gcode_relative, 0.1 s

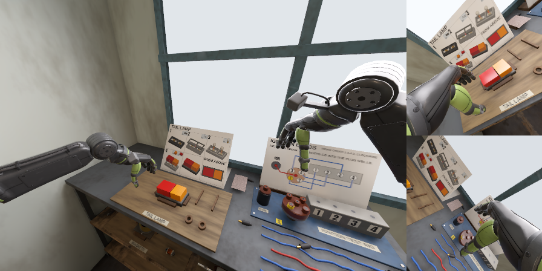R 454 -261 345, 0 0 -100, 100 0 0, 96, tips 15 -12 123, 21 106 124, 4 106 125, -13 107 122, -28 104 102. L 560 235 173, 0 0 -100, -90 44 0, 71, tips 15 -4 124, 21 -90 125, 4 -90 125, -12 -90 121, -27 -88 109. Base. Camera 115 -1 558, 91 -1 -41, -1 -100 0

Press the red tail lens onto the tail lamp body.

T2 G91 G1 X-0.4 Y0.3 Z0.2 A0.0 B0.0 C0.0 S70.4
